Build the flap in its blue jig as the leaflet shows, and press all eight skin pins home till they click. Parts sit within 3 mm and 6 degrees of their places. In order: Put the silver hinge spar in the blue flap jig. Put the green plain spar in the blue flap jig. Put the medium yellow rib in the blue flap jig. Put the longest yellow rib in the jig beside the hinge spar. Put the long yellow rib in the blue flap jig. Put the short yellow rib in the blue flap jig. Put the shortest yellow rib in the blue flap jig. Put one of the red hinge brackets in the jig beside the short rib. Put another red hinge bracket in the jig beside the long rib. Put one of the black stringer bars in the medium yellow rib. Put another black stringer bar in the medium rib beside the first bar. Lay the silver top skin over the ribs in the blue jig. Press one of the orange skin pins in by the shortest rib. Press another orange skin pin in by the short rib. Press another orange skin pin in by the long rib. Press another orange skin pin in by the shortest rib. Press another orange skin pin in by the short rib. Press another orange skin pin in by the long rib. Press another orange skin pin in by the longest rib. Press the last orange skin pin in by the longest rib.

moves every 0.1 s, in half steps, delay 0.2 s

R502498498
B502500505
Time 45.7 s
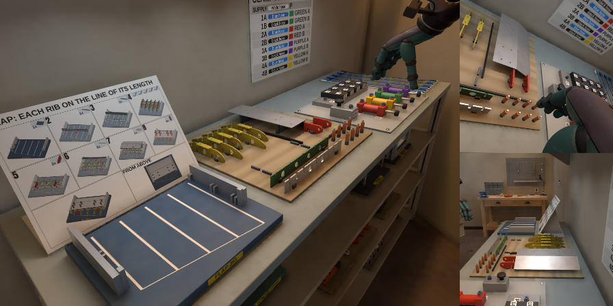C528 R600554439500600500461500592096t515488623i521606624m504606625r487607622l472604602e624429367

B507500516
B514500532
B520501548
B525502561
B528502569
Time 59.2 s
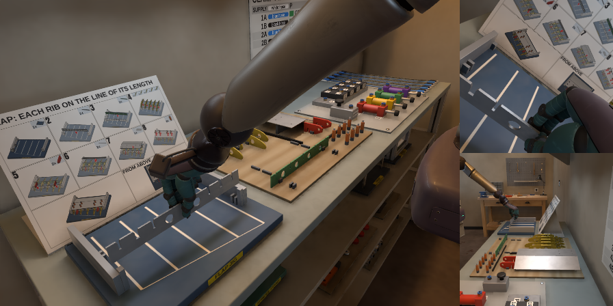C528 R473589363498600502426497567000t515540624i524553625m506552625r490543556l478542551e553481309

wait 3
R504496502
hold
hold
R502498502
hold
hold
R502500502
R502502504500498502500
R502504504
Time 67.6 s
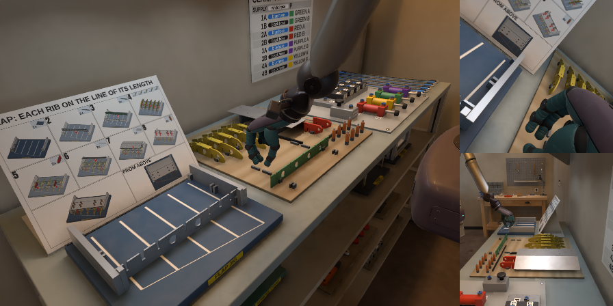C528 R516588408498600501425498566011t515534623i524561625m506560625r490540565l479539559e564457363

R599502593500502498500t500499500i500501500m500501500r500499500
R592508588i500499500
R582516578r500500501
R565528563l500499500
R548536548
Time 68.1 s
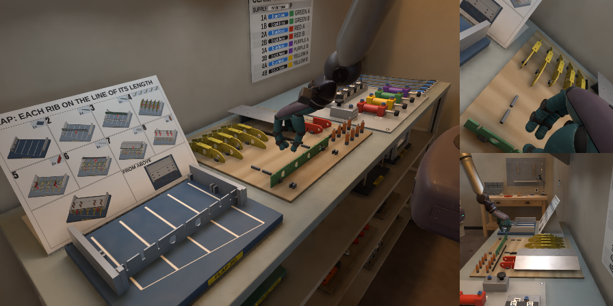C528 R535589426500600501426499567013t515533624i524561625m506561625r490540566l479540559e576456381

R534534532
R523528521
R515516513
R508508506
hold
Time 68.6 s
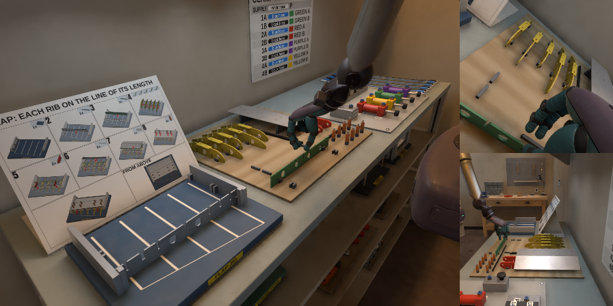C528 R544595436500600500426500567013t515533624i524561625m506561625r490540566l479539559e579460393

hold
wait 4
R500498498
hold
hold
R502500498
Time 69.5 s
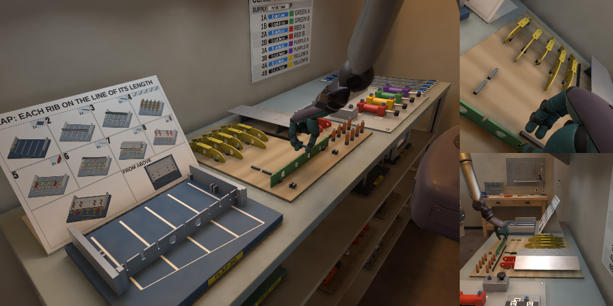C528 R545596437500600501426499567013t515533624i524561625m506561625r490540566l479539559e579461394

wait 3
R504506500
R504514500502498502500
R506526500504496504500
R506536500504496506500
R506542498
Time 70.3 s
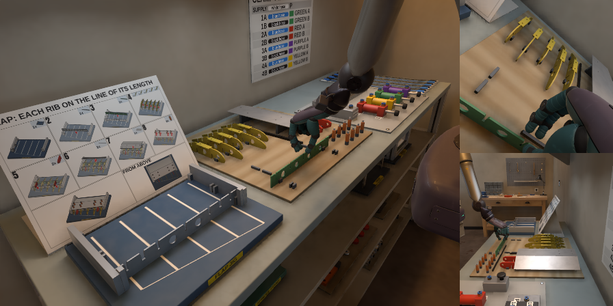C528 R545597436499600501425499567013t515533624i524561625m506561625r490540566l479539559e578462395

R504542498e461538530
R504534498
R502526500
hold
hold
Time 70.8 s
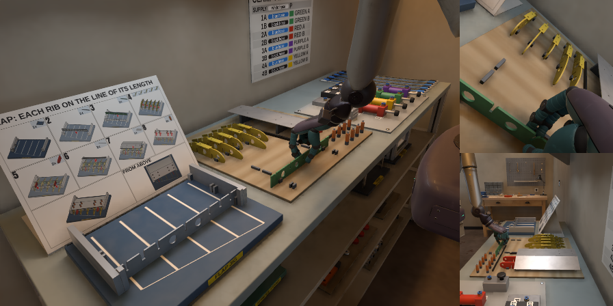C528 R546605436497600502425496566013t515533624i524561625m506561625r490540566l479539559e572468400

hold
Rm500500501
R502500500m501500501
hold
Rt500504501i500495500m500496501
Rm500496500
R500500502t500504500i500495500m500495500
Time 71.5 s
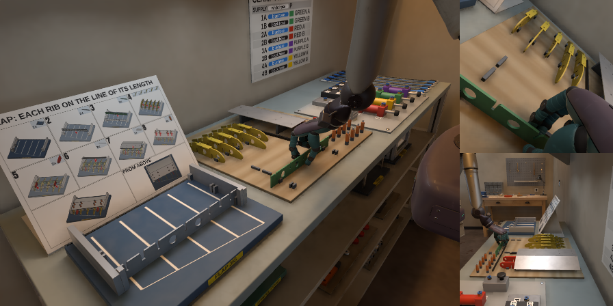C528 R546606436497600503425496566013t515533624i524561625m507560625r490540566l479539559e570470402

Rt500506500i500495500m500494500
Rt500506500i500495500m500495500
Rt500504500m500499500
Rt501511495i498494497m499495496r500500498l500501499
Rt502523490i497489495m499489494r500500497l500500498
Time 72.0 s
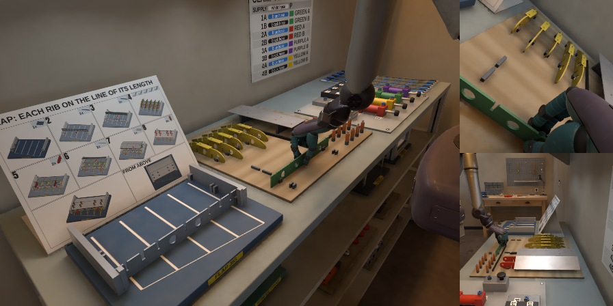C528 R545606437497600503425496566000t515538625i524554626m507553626r490540566l479539559e570470402

Rt504531484i496485492m498485491r500500497l501500497
Rt504529485m498486492r500500497l501501497
Rt504530485i496485493m497485492r500500497l501501497
Rr500500497
Rr500500497l500500498
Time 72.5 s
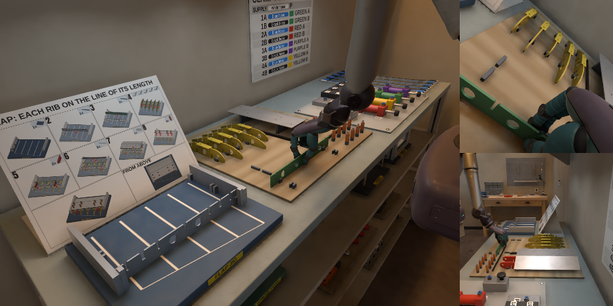C528 R546606437497600503425496566000t516540624i525552625m509552625r490540562l479540556e570470402

hold
Rm499486492r500501497l500500498
R502498498
R502492498
R502484498t502530485r499501499l500501499
R504472498
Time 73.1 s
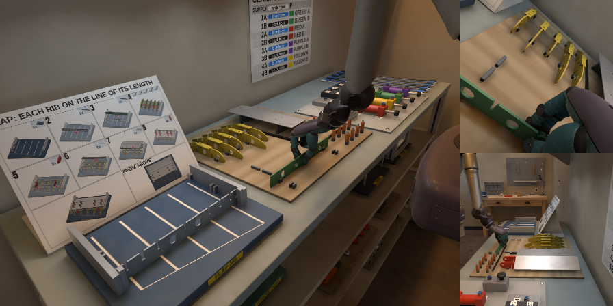C528 R545606437497600503425496566000t517540624i527552625m508552625r491541558l479540552e570470402

R504460498
R500446498i492485493r500501499l500501499
R494434496
R486424493
R477422487m498488493r500501499
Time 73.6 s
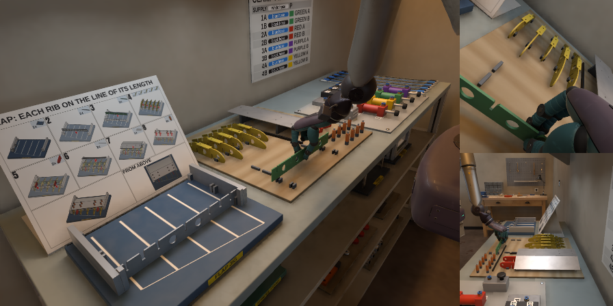C528 R546601437497600503425496566000t516540624i523552625m508552625r490542557l478541551e574465398

R457436472
R434456455
R413476438t502530485i503482492
R402488431
R400492425t500529486m502490495
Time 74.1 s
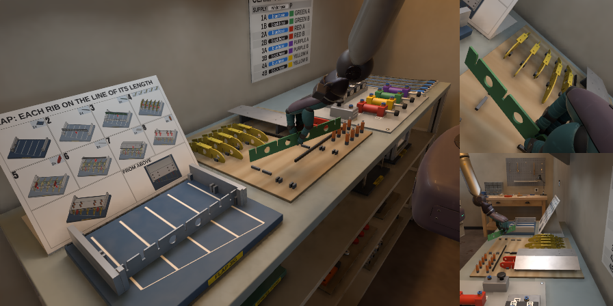C528 R540588433497600503425496566000t516541624i516554625m503549624r490543555l478542551e581457387

R400494425t499529485i499483492m502490494
R400496425
R398496425t498529485
R396498427
R396498429t497529485
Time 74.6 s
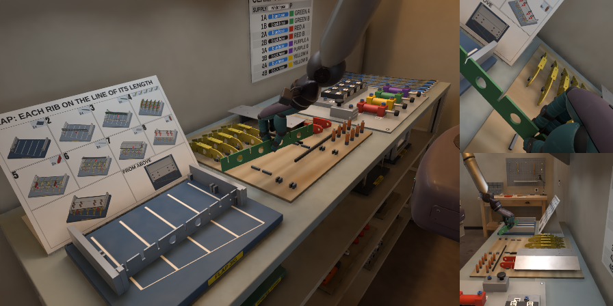C528 R522587421497600503425496566000t517540624i521553625m503549624r490543555l478542551e569457374

R398498429
R398496429
R398494425t496529485
R398494423
R398494425
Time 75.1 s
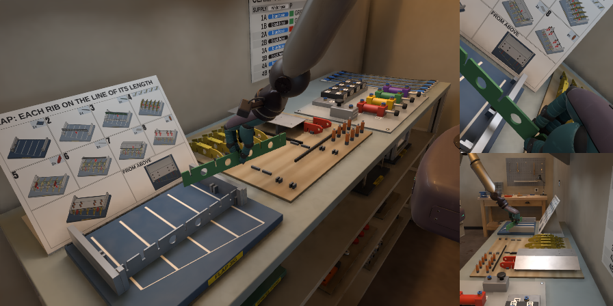C528 R501587408497600502425496566000t517541624i520554625m503550624r490543555l478542551e557461357

R398494427
R398492427t495528485
R398494427
R408500428
R421508432
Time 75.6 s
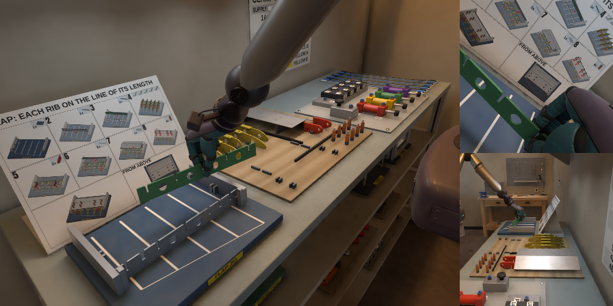C528 R479586393498600503425497566000t516541624i520554625m503550625r490543555l478542551e549469339

R437516439t494528486m502488493
R453518448
R466518460500500502500
R479514471
R487508483
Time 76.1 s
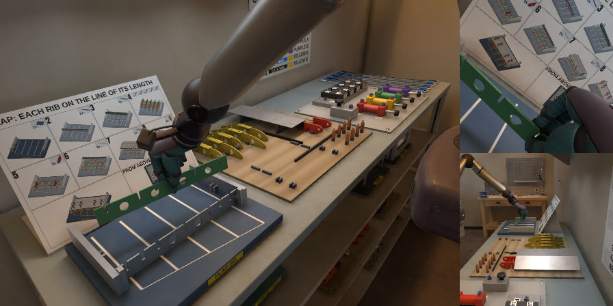C528 R463588380498600503425496566000t515540624i520553625m503550625r490543555l478542551e543479326

R496504490t494529485
hold
hold
Rt493528485
hold
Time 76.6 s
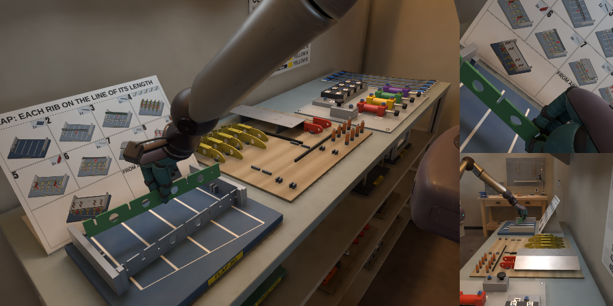C528 R460590376497600503425496566000t514540624i520553625m502550625r490543555l478542551e542482323

hold
hold
R504498502
R504496502
hold
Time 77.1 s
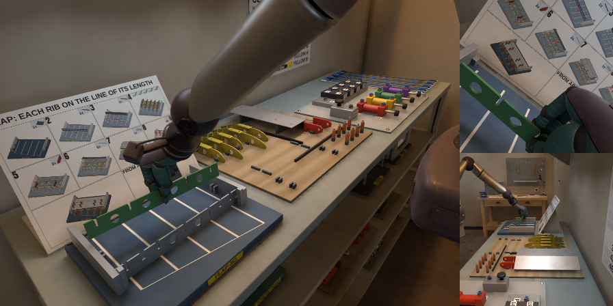C528 R460590376497600503425496566000t514540624i520553625m502551625r490543555l478542551e542482323

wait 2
R502500502502498502500
R502502502502496502500
R504504502502492504500
R504506502504488504500m503486492
R504506502504486506500
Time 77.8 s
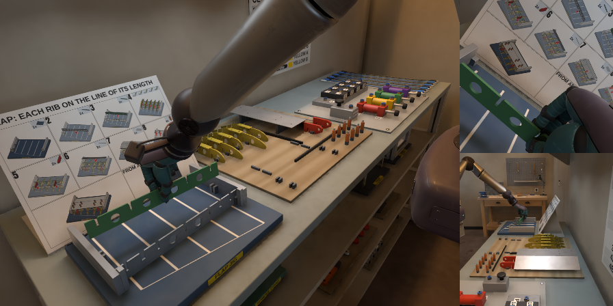C528 R460590376496600503424495565000t514540624i520553625m502551625r490543555l478542551e542482323

R504506502504486506500
R502504502504490506500t493528486m502487493
R502502502502492504500
R502500500m502486492
R502500500500498502500m503485491
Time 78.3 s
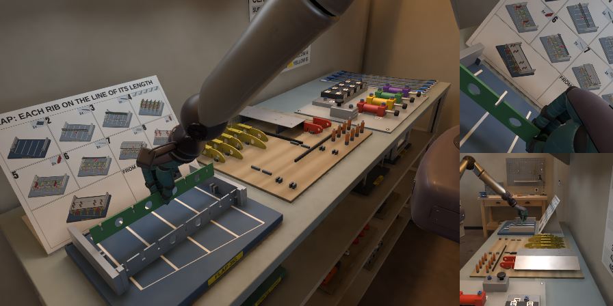C528 R460591377493600505419491559000t513540624i520553625m503551625r490543555l478542551e541481326

hold
Rt498528486i500486494m499487493
Rt507526488i500492497m497486492
R504498502t520519492m496485491
Rt520515495
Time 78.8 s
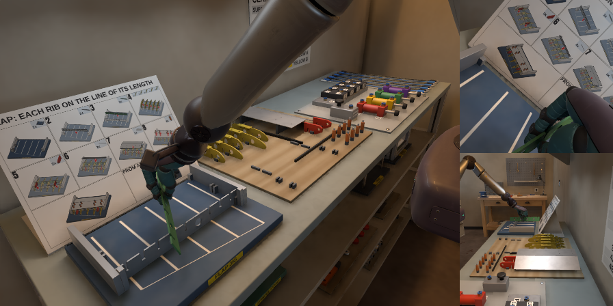C528 R460592377492599506418490557000t497551618i520539619m509552625r490543555l478542551e541481327

Ri500499500
hold
hold
hold
R502494500496506502500
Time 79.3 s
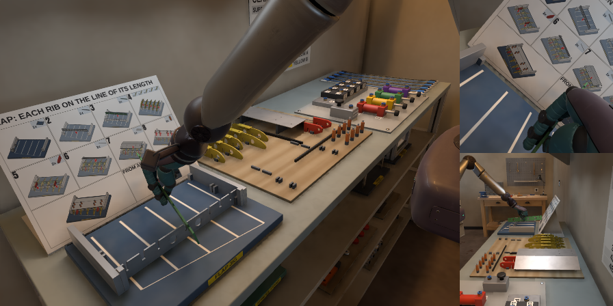C528 R460592377492599506418490557000t496554616i520538620m507552626r490543555l478542551e541481327

R502490500492512504500
R502486500484520507500
R502482498479528511500
R504480500475534511500
R504482500477538511500
R502486500483542511500
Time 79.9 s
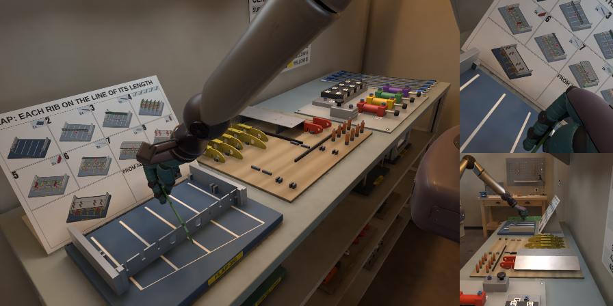C528 R460591377490599502423491563000t496554616i520537620m507552626r490543555l478542551e542480327

R502492498491544510500
R500494496496546510500
R498494494500548508500
R496494494500548508500
R496494494500548508500
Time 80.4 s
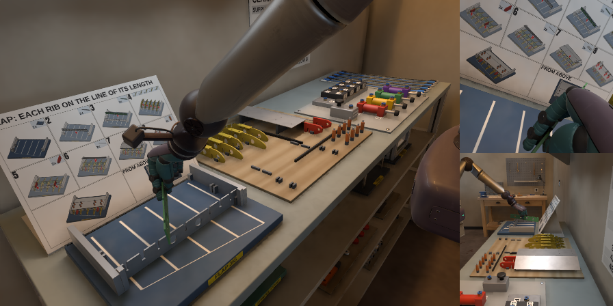C528 R460589376481598493445495583000t496554616i520537620m507552626r490543555l478542551e543485317

R496494494500548510500
R496494494500548510500
R498496494502548508500
R496498496502548508500
R496502496502548504500
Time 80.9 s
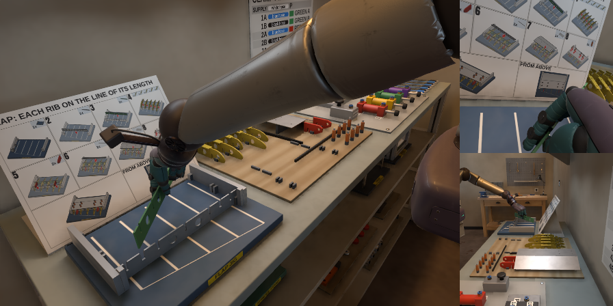C528 R458588376474597501475493597000t496554616i520537620m507552626r490543555l478542551e544503300

R496506498500548502500
R496508500500548500500
R496508502500548500500
R496508502500544500500
R498506502500540500500
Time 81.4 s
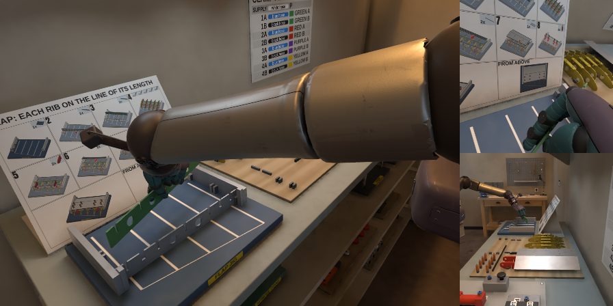C528 R457589375473596510508492599000t496554616i520537620m507552626r490543555l478542551e543518295

R498506500500534500500
R498502500500526500500
R500500500
hold
hold
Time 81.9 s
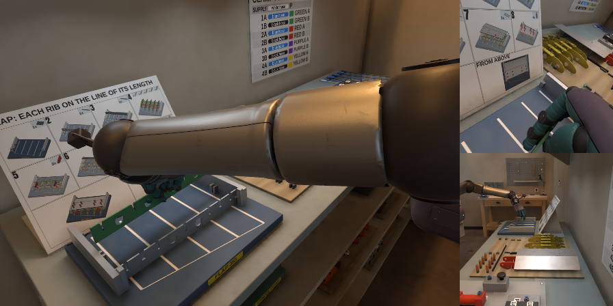C528 R456590376477596517533491594000t496554616i520537620m507552626r490543555l478542551e538525299

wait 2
R502500500
R504504500498502502500
R504508500
R504510500
R502510498
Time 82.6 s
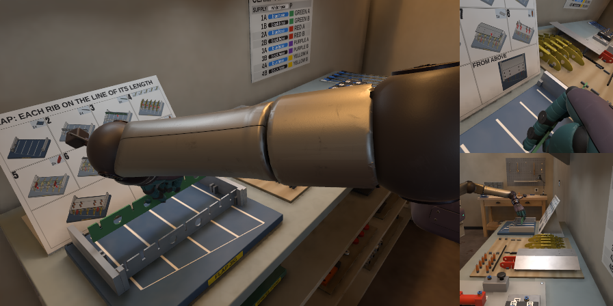C528 R455591376477596518536492593000t496554616i520537620m507552626r490543555l478542551e537525300

R502510498
R502510498
R504510500
R504510500
R504512500
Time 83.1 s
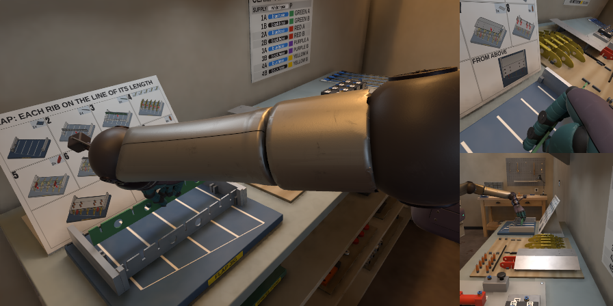C528 R455593376477596517537492593000t496554616i520537620m507552626r490543555l478542551e537526300

R504514500
R502514500
R502514500
R502514500
R504514500
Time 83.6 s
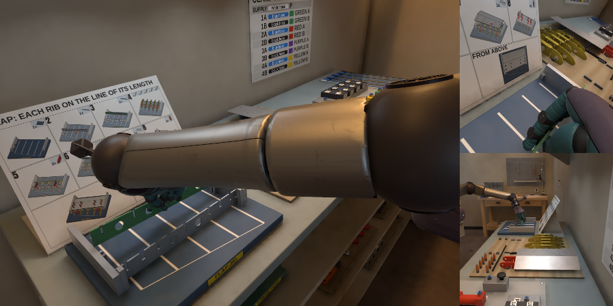C528 R455596376476596517537493593000t496554616i520537620m507552626r490543555l478542551e537528300

R504516502
R504516502
R504516502
R504498500
hold
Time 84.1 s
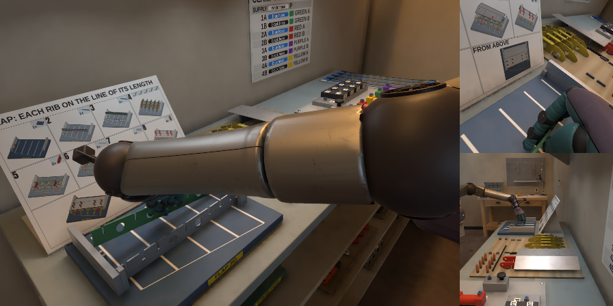C528 R455599376476596517537493593000t496554616i520537620m507552625r490543555l478542551e536529301

hold
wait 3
R504496502502500498500
R504492502504500498500
R504488502508500496500
R504484502508500496500
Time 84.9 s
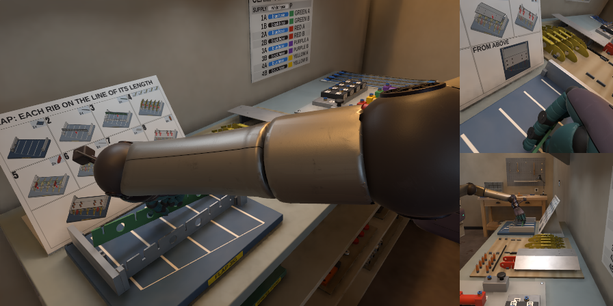C528 R455598375476596517537493593000t496554616i520537620m507552625r490543555l478542551e536529301

R504484502508500494500
R504484502508500494500
hold
R504492502
hold
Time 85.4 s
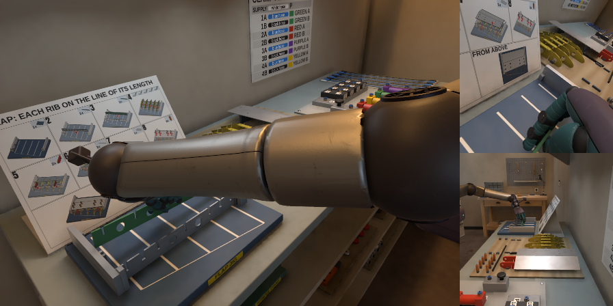C528 R456597376479596521537488592000t496553616i520537620m507552625r490543555l478542551e536530301

R502496502
R502498502502500500500
R502502502502500498500
R502504500504500498500
R502504500504500496500
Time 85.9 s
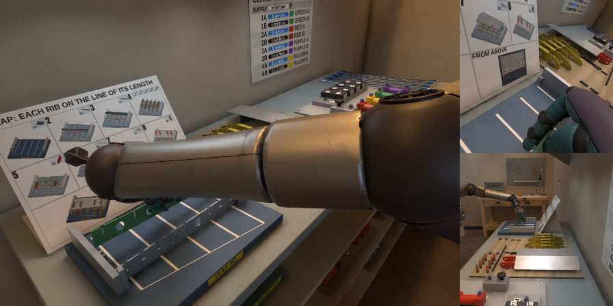C528 R456596376481596523537486592000t496553616i520537620m507552625r490543555l478542551e536530301

R504504500506500496500
R504504500506500496500
R504506500506500496500
R502506500
hold
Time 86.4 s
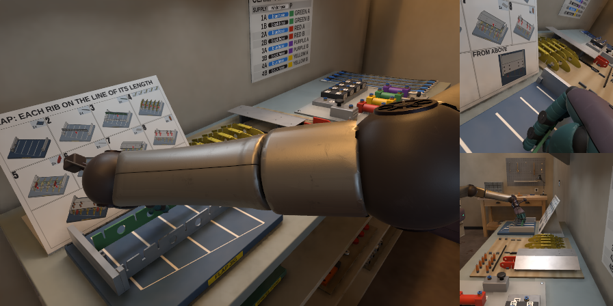C528 R456597376483595525536482591000t496553616i520537620m507552625r490543555l478542551e536532301

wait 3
R504498500
R504500500
R504504500
R504508500
R502510500
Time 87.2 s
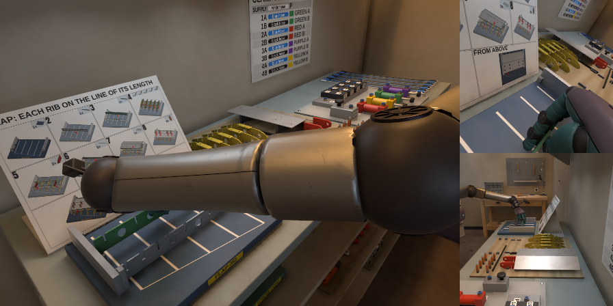C528 R456598376484595526536481591000t496553616i520537620m507552625r490543555l478542551e536534301

R502512500
R504514500
R504514500
R504514500t521515496i500501501m498485492r500500501l500500501
R502512500
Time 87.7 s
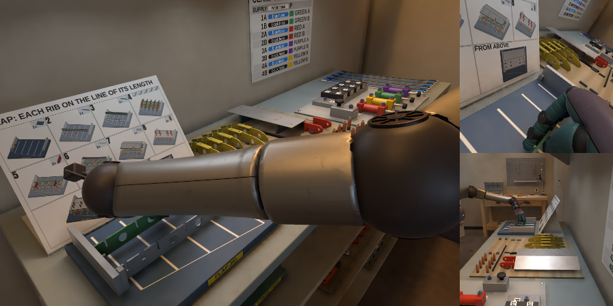C528 R456600376484595527536480591000t496554616i520537620m507552626r490543555l478542551e535535302

R502510500t520512497i500502501m498486493
Rt520507500i501503501m499489494
R504502500t520506500i501504501m498490494r500499501l501499501
Rt519505501m497491495r500499502
Rt519510498i500499500m497488493l501499501
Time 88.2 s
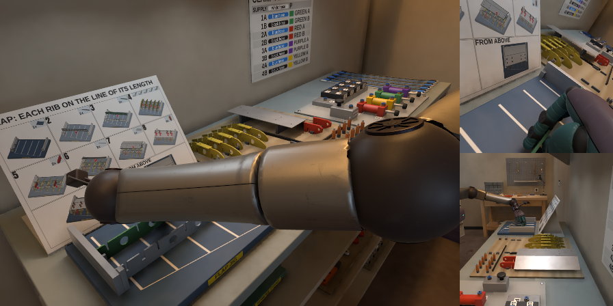C528 R456603376485595527536480591000t497553617i520540621m508552626r490543557l478542551e535537302

Rt520515495i499496499m498485492
Rt520513497i499497499m498487493r499501499
Rt520510499i500501500m498488494
R502498500t520507500i501503501m498490494
Rt518501502i502505502m497492496r500499501l500500501
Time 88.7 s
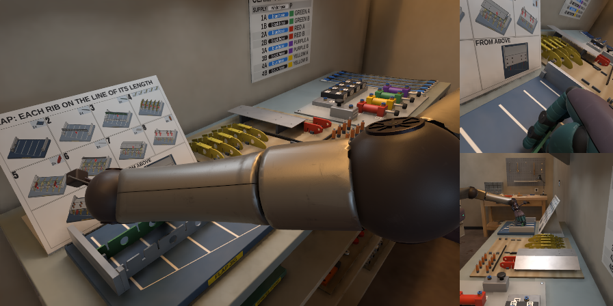C528 R456603376484595527536480591000t496553617i520539621m507552626r490542558l479541553e535536302

Rt520509499i500501501m499489494
Rt520512497i499498499m498488493
Rt519509499i499498499m498489494
hold
R504498500498498502500t516510498
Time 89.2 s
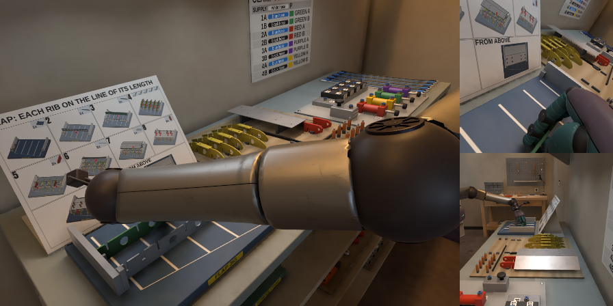C528 R456603376484595527536480591000t497552618i521543622m508552626r490542559l478540553e535536302

R504498500498492502500t516500502i502508502m498497496r500500502l501500502
R504496498500484502500t514490505i503515504m498502498r501498504l500500502
R506496498500476500500t510473506i502524503m498521501r500499506l500499505
R508494496500468500500t512483505i501512502m499506499
R508492496500464500500t516476502i500515500m498514498r500500502l501499503
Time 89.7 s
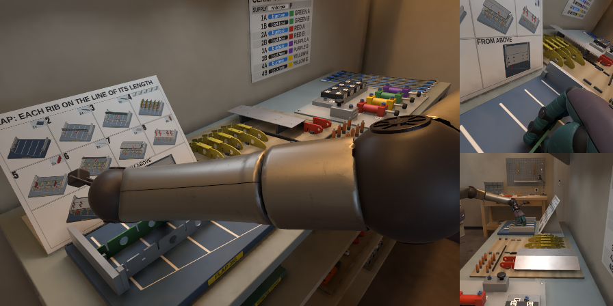C528 R456603375483595525534481592000t498552618i522546623m508554626r490541560l479540555e536536301

R508492498500464502500t513472500i500518500m499515498r500500501
R508490498500472502500t514472499m500514500r500500501
R508486500502480500500t505486499
R506478500t500499500
R504468500500496500500t496508501
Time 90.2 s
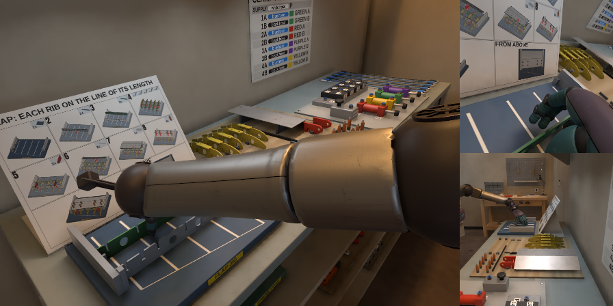C528 R457602375478595521512482598055t519509624i523578625m506579625r490540566l479539559e541531295

R504458500500504500500t495508501
R504450500500510500500t496506501
R504446502500518500500
R508448504500526500500
R510454509500530500500
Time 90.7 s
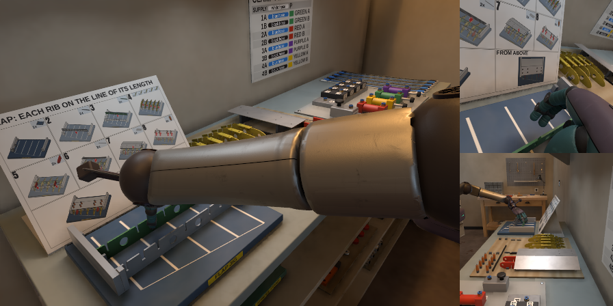C528 R457597375477595520509481598053t516512624i523580625m507580625r490540566l479539559e542527294

R510464509500528500500
R508476510500520500500
R506488506
hold
hold
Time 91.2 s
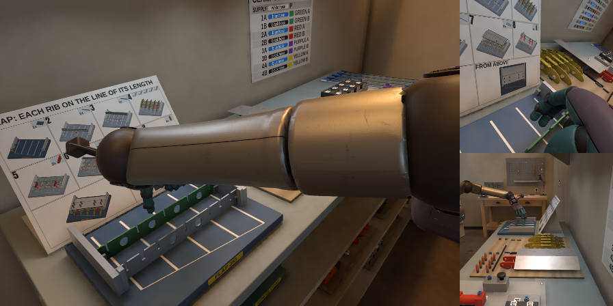C528 R458588376481595524525481595051t515514625i523580625m507580625r490540566l479539559e540525296

hold
R506496508496502498500t500501500i500499500m500499500
R513492517490504494500t500506499i500497500m500497499r500500498l500500499
R524488531481508489500t500502500i500499500m500499500r500501500l499500500
R530486545475512485500t500506499i500496500m500496500r500500499l500500499
R535484550471514481500t500502500i500499500m500499500r500500501l500500501e465452558
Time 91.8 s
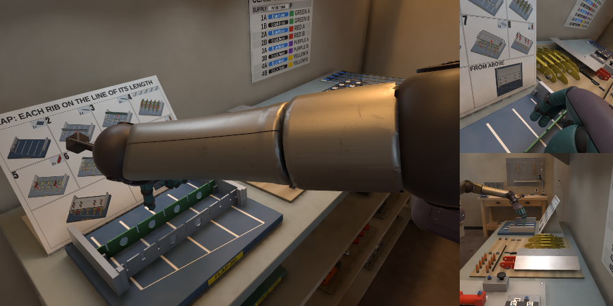C528 R459587377483596523528482594048t515515624i523579625m507579625r490540566l479539559e540524297

R537484554469516480500t500506500i500497500m500497500r500500499l501500499e463456566
R541486560473516481500t500501500i500499500m500499500r500500501l500500501
R547488570477516485500t500505500i500496500m500497500r500500499l500500499
R558492581486514491500t500498500i500499500m500499500r500500501l500500501
R567494593492514494500t500499500
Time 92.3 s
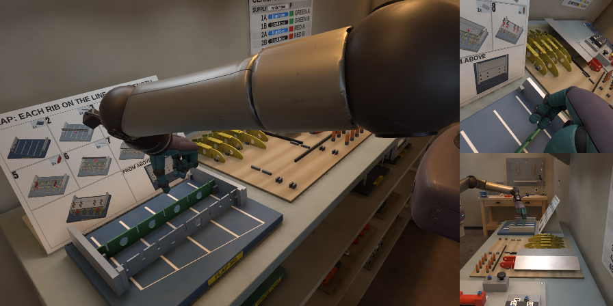C528 R466585385495600507536496593039t515521624i523575625m507575625r490540565l479539559e534515308

R575498600496516498500i500499500m500499500
R575496604498516500500i501500500m500501500
R577496606500516500500t500504500i500498500m500498500r500500499l500500499e484492541
R575494606500516500500t500502500i500497500m500497500r500499500l501500500e482494543
R577496606500516500500t500503500i500498500m500498500r500500499
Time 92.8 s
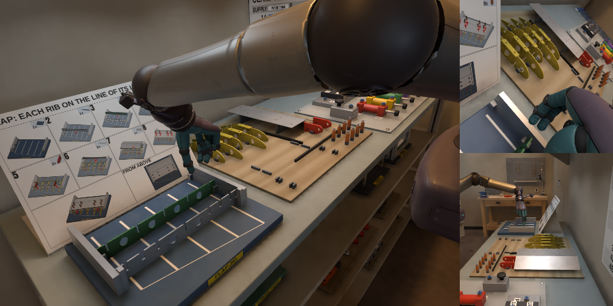C528 R478584403500600500545500589037t515521624i524573625m507574625r490540566l479539560e530509317

R579494608500516500500t500501500i500497500m500497500r500500501
R580496610502516500500t500503500i500499500m500499500r500501500
R577496608502516500500t500501500i500498500m500498500r500500501
R569498609502514500500t500503500i500498500r500500499
R560498611500514500500t500499500i500501500m500501500r500499500e478508579
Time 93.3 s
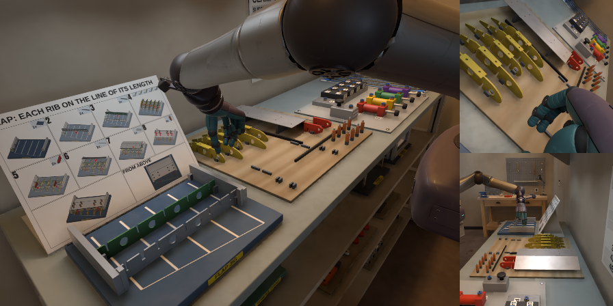C528 R492584423500600499554501584030t515525624i524570625m507570625r490540566l479539560e527507327

R546502618500512500500t500504500i500498500m500498500r500500499l500500499
R532504625500510500500t499499500i500499500m500499500r500500501l499500500
R520508627500508500500i500499500
R514508627500506502500
R514508627500506502500t500499500
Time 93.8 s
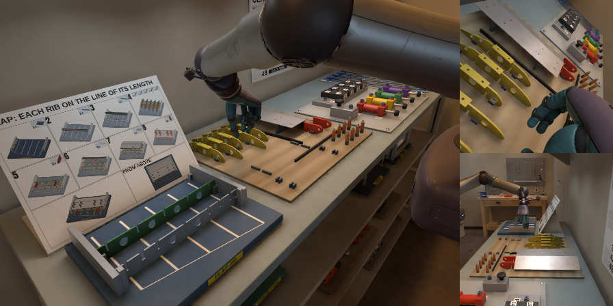C528 R503584445500600500561500579026t515527624i524568625m507569625r490540566l479539559e522508343

R516508627502506502500l501500500
R518510627502506500500r500500499
R518510625502506500500
R516516615500506500500
R509522604500506502500
